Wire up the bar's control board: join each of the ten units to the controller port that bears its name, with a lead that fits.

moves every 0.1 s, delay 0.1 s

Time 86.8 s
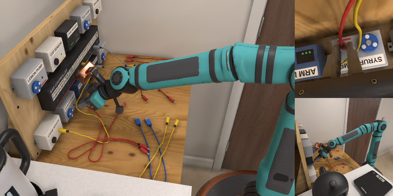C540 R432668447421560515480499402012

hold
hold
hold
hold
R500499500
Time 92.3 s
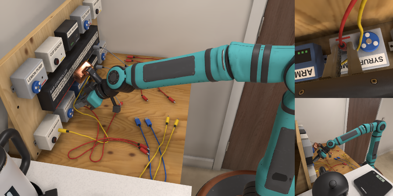C540 R429667447422560515481499402012

R502499500
hold
R502499500
hold
hold
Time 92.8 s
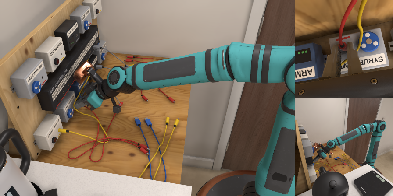C540 R429667447421560515481499402012

R502499500500501500515
R502499500500501500508
hold
hold
R502498499
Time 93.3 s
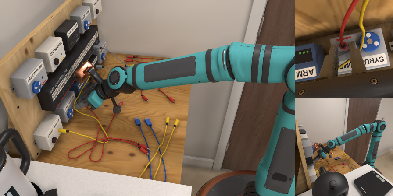C540 R430668448421559515480499402020

R504496499
R506493498
R509489498
R510488498
R511487498
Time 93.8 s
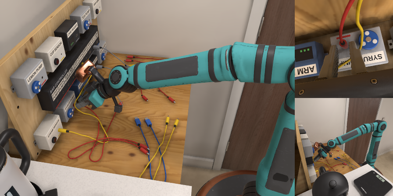C540 R431666447421560515480499402020

R509489498
R508490498
R506492498
hold
hold
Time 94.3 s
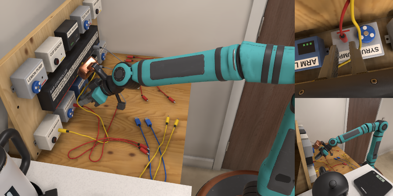C540 R434662447421560515480499402020

R501498499
hold
hold
R507498498500500500506
R514498497
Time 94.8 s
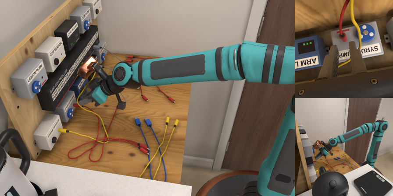C540 R434662447421560515480499402020

R525497495
R534496493
R544495491500502500500
R550494491500505500500
R543494494500508500500
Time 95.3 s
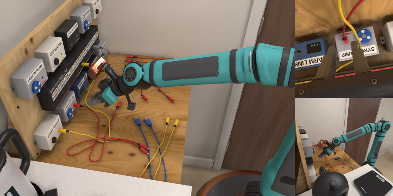C540 R445661445421560516479499402026

R531495498500511500500
R519497502500512499500
R511497503500512500500
R508497503500512500500
R506496503500511500500
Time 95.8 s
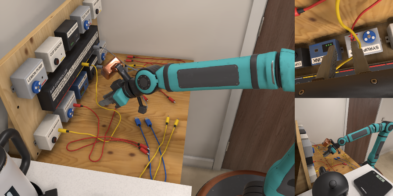C540 R455660444424560527466499406026

R505497503500511500500
R504496504500511500500
R504497503500512500500
R504496504500512500500
R505496504500514500500
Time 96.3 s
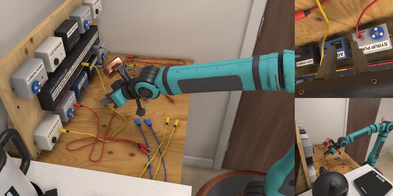C540 R457659445429560537453499412026

R505496505500515500500
R506496505500517500500
R507495506501519500500
R507495507501521501500
R508494507501522501500
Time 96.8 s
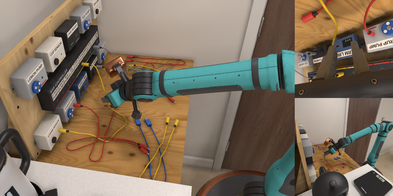C540 R459659447439560551435499424026

R509494507500522501500
R509494506500522500500
R509495506500523500500
R509496506500523500500
R509496505500523500500
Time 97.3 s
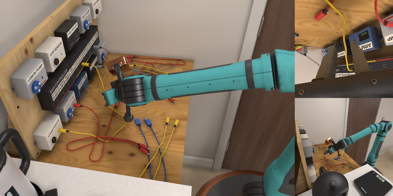C540 R462657450456560567416499446026

R509497505500522500500
R508499505500522500500
R506501505500522500500
R505503505500522499500
R504505505500522499500
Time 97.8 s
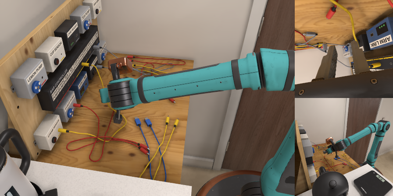C540 R465657452477560577404498472026

R504506505501522499500
R504507505501522500500
R504507505501523500500
R505507505500523500500
R504507504500522500500
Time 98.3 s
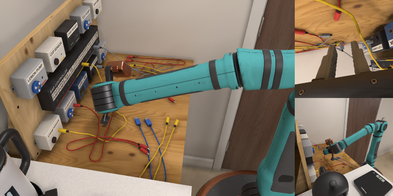C540 R466660454500560580400498501026

R504508504500522500500
R504511504500521499500
R504516504500519499500
R504523504500514499500
R504526504500509500500
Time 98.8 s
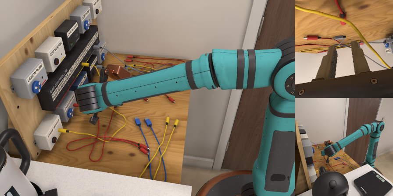C540 R467664456522560577404499528026

R503525503
R503520502
R502513501
hold
hold
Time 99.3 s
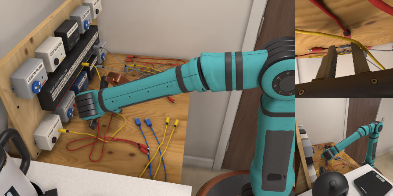C540 R468673457526560576406499534026

hold
R501499499
hold
hold
R500499500
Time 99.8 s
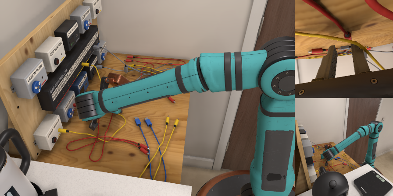C540 R468673457526560576406499534026

R499500502500501500500
R497501504500502500500
R496502506501503499500
R496504507
R497505506
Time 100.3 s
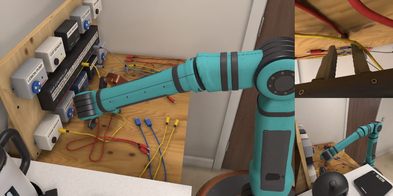C540 R466674458528560575407499536026

R498506505500501500500
R500507502
R500506501
R501505500
hold
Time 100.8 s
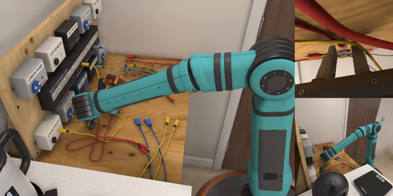C540 R466677460529559575407500537026

hold
hold
R501499499500500500474
hold
hold
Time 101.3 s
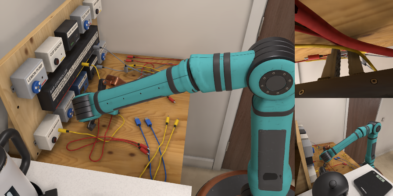C540 R466678460529559575407500537012

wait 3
R501493499
R502486499
R503476500
R505468501500499500500
R508460504500498500500
